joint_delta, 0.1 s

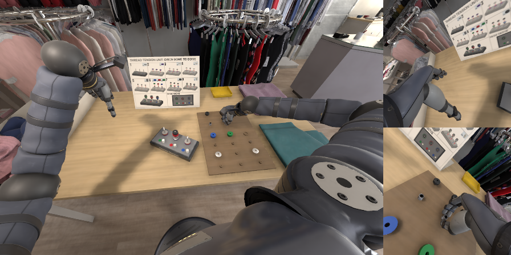R joints 78 88 -98 113 49 -47 58, 477 -450 25, 0 0 -100, 97 -25 0, 14, tips 15 33 124, 24 61 125, 7 61 125, -10 42 61, -21 40 56. L joints 68 6 -38 91 25 -112 41, 609 47 238, 0 0 -100, -100 0 0, 96, tips 15 12 123, 21 -106 124, 4 -106 125, -13 -107 122, -28 -104 102. Torso joints 648. Base. Camera 120 -38 539, 59 -32 -74, -47 -88 0

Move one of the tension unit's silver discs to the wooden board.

R500500500500500500500512t500493500i500507500m500506500r500500501l500499502 B500500500
